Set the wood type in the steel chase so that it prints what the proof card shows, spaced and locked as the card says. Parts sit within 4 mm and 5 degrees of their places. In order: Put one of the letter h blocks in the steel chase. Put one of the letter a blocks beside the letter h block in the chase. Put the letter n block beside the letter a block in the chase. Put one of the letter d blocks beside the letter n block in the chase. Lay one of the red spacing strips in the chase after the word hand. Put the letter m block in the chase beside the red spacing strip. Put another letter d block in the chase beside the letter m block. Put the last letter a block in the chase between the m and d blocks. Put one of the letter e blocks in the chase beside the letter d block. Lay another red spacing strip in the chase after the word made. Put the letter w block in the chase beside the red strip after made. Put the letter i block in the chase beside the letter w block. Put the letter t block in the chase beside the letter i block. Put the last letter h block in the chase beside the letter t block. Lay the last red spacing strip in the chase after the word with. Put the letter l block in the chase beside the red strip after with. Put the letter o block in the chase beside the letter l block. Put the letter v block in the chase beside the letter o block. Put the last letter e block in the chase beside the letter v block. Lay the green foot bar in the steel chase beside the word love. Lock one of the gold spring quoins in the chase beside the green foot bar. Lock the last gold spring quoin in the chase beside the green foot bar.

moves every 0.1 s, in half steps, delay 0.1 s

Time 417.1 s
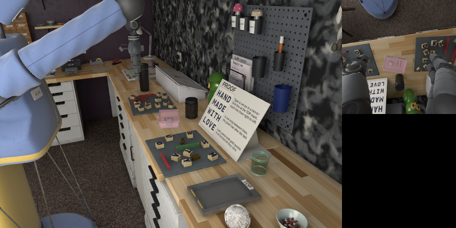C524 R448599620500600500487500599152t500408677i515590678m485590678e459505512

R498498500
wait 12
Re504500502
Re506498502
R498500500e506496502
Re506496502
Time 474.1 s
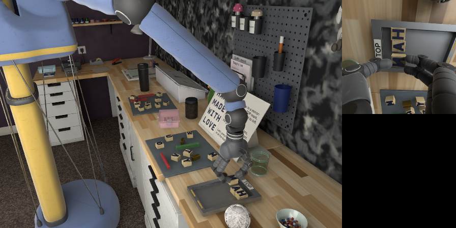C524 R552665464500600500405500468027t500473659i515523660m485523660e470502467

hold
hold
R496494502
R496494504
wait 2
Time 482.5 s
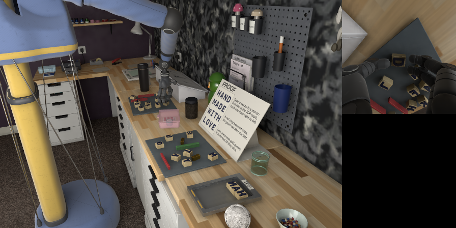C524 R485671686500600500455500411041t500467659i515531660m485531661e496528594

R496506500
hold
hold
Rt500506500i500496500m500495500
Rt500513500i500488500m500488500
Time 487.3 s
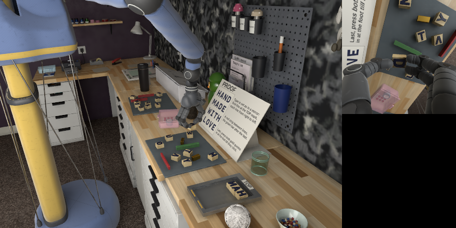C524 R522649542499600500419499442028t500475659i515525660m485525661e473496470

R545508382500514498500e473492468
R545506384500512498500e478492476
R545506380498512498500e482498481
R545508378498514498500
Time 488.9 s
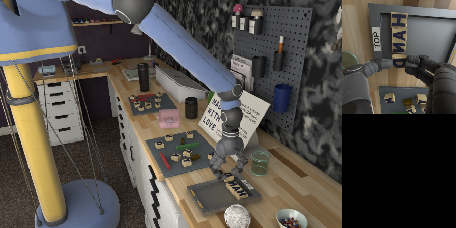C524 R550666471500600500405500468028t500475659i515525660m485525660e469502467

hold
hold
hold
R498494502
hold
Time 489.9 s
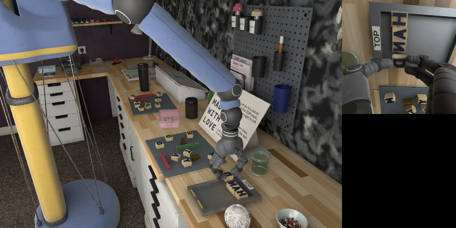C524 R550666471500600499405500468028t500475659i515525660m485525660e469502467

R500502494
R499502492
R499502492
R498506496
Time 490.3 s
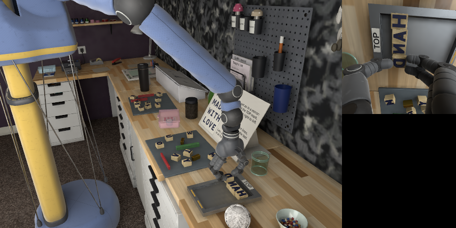C524 R550668470500600500405500468028t500475659i515525660m485525660e470503468

R498510496
R496508496
hold
hold
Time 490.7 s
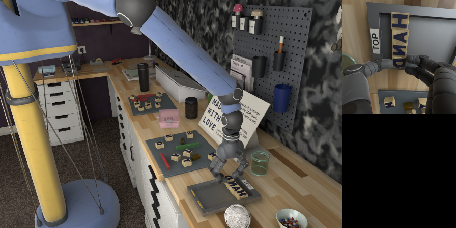C524 R550670470500600500405500468028t500475659i515525660m485525660e471505469

hold
R496500498
R496506500t500507496i500495498m500494498
R496504500t500502499i500498499m500498499
Rt500499500i500501500m500501500
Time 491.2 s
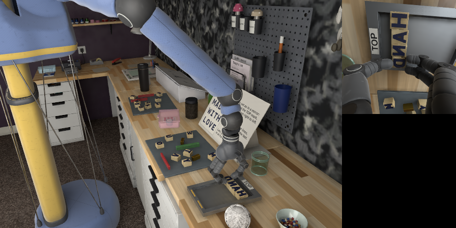C524 R550671470500600500405500468028t500475659i515525660m485525660e471505469

R496496500t500498500i500502500m500502500
Rt500496500i500504500m500504500
Rt500496500i500503500m500503500
hold
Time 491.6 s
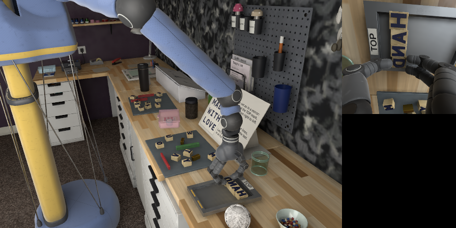C524 R550671469500600499405500468033t500472659i515528660m485528660e471505469

hold
hold
hold
R496490496507500485500
R495486490512500469500t500497500i500503500m500503500
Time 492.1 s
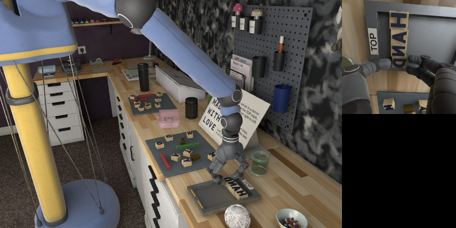C524 R550671470502600500405502468035t500470659i515529660m485529660e468504466

R499480484513500463500t500491504i500510506m500510506
R507480489511500467500t500490506
R511494493506500479500
R520506502
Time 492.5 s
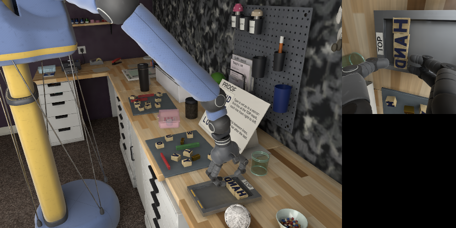C524 R552668467523597507408524468050t500463662i515536665m485536665e459500456

R535506511
R545498517
R533494513
R515494507
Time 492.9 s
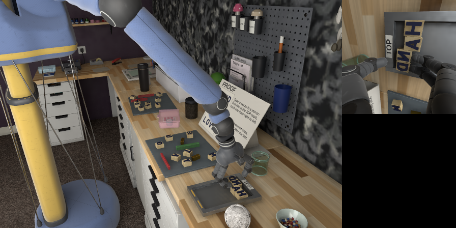C524 R561670470526596509409527469056t500460665i515538666m485538666e463504460

hold
hold
hold
Ri500499500
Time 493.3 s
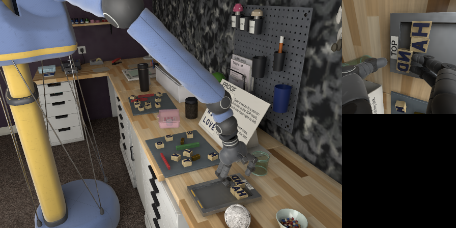C524 R561670470526596508409527469056t500460665i515539666m485539666e463504461

hold
R492496499
R488492499
R490478499
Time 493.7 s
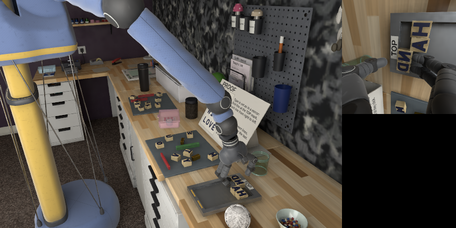C524 R561670470526596508409527469056t500460665i515539666m485539666e462504460

R492462501
R479450512
R460446523t500502497i500496494m500496494
R435456541500500502500t500512494i500488494m500488494
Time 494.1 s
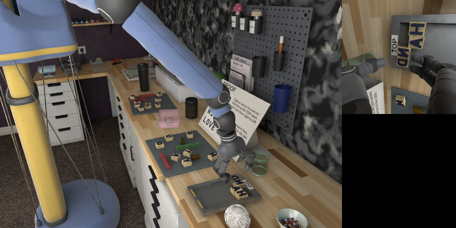C524 R557662471526596508409528469056t500460665i515538666m485539666e456497454

R412474553500500504500i500489495m500488495
R400488560499500508500i500490498m500490498
R399492562497500512500i500488499m500488499
R399496564497500512500t500502500i500495500m500495500
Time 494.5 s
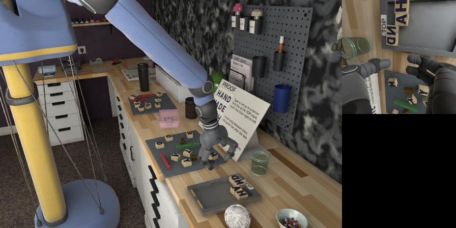C524 R541657481524597507408525469033t500471659i515527660m485527660e450492448

R401498566497500512500t500503500i500495500m500495500
R401498566497500512500t500506500i500496500m500496500
R403496564497498512500e504498502
R402496560497498512500t500504500e508498505
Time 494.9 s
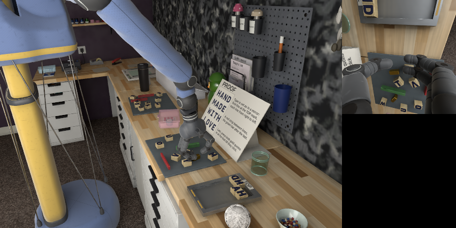C524 R516657497515599504406515468020t500476659i515519660m485519660e446490445

R404498562497500512500t500504500
R402506562497500512500t500500499
R402514562497500512500t500502498i500498499m500498499
R420522550497500512500t500502500i500500501m500499500
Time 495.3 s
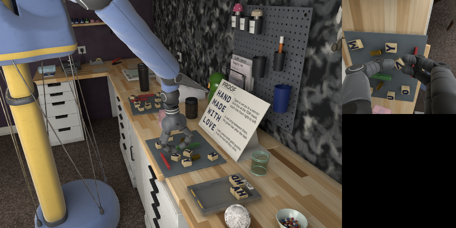C524 R495657510507600502406507468015t500479658i515517660m485517660e448492447

R439528535499500510500t500503499i500498499m500498499
R465528519498500506500t500505498i500496498m500496498
R485524507498500504500t500501500i500501500m500501500
R494514502t500500501i500502501m500502501
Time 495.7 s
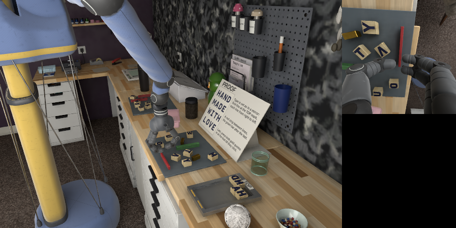C524 R484664517501600500405501467009t500483657i515514659m485514659e453496451

hold
R496498502t500499501
hold
hold
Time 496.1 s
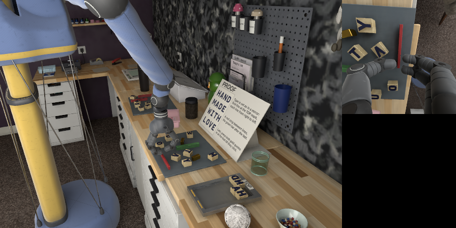C524 R484666517500600500405500468012t500482658i515517660m485517660e454496451

hold
R500512500
R500526498
R498526498
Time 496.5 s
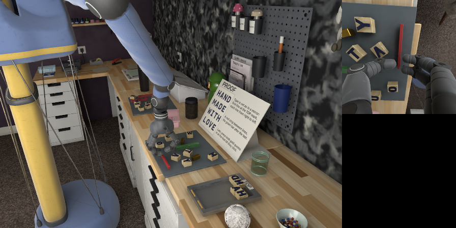C524 R484669517500600500405500467012t500482658i515517660m485517660e455498453

R498518498
R498508500
R498502500
hold
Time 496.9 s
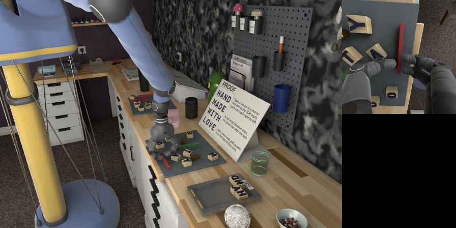C524 R484672516500600500405500468012t500482658i515517660m485517660e456500454

R498498502
Rt500504500i500496500m500496500
Rt500505500i500495500m500495500
Rt500505500i500495500m500495500
R496496500t500504500i500495500m500495500
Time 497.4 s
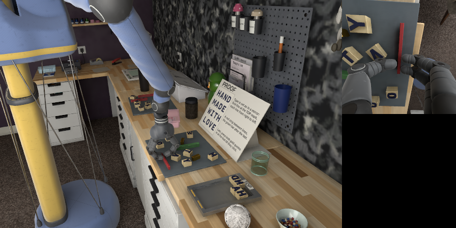C524 R484672517500600500405500468005t500485658i515513660m485513660e456500454

Rt500503500i500495500m500495500
Rt500503500i500495500m500495500
Rt500501499i500499499m500499499
Rt500504496i500497497m500497497
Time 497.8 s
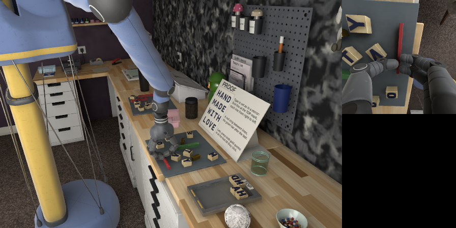C524 R484672516500600500405500468001t500487659i515510661m485510661e456500454

Rt500508494i500495496m500495496
Ri500494496m500494496
Rt500509495i500493497m500493497
hold
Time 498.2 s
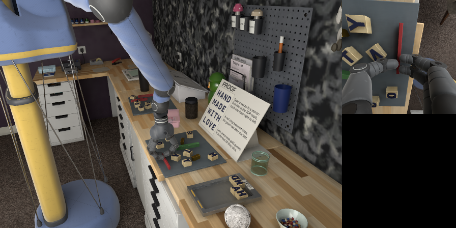C524 R484672516500600500405500468001t500487659i515510660m485510660e456500454

hold
Ri500493496m500493496
hold
hold
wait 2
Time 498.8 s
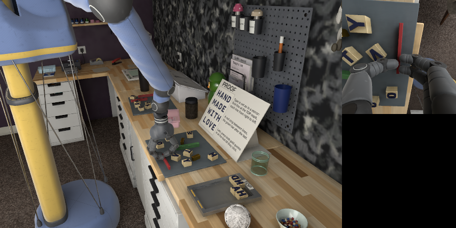C524 R484672516500600500405500468001t500487659i515510661m485510661e456500454

R496498500
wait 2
R498498500
hold
R498496500
